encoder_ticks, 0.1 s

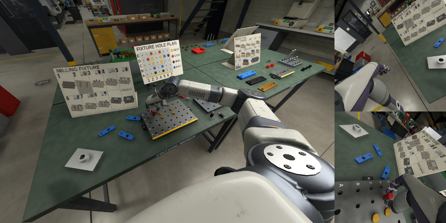R joints 63 53 -69 101 77 -55 -6, 568 -180 925, 2 0 -100, 64 77 1, 13, tips 15 33 124, 24 60 125, 7 62 125, -10 42 56, -22 42 51. L joints -9 75 46 119 80 -94 18, 412 464 1136, 0 0 -100, -100 0 0, 96, tips 15 12 123, 21 -106 124, 4 -106 125, -13 -107 122, -28 -104 102. Torso joints 706. Base. Head -28 47. Camera 121 -37 1417, 61 -32 -73, -47 -88 0
2764,2646,1267,3200,2924,1425,1981,13,15,33,124,24,60,125,7,62,125,-10,42,56,-22,42,51,1949,2896,2568,3402,2959,975,2247,96,15,12,123,21,-106,124,4,-106,125,-13,-107,122,-28,-104,102,706,0,0,2048,1732,2578

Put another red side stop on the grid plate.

2754,2644,1264,3195,2918,1435,1977,0,16,41,121,23,57,124,6,56,123,-10,43,56,-21,41,52,1949,2896,2568,3403,2959,975,2247,96,15,12,123,21,-106,124,4,-106,125,-13,-107,122,-28,-104,102,706,0,0,2048,1732,2578
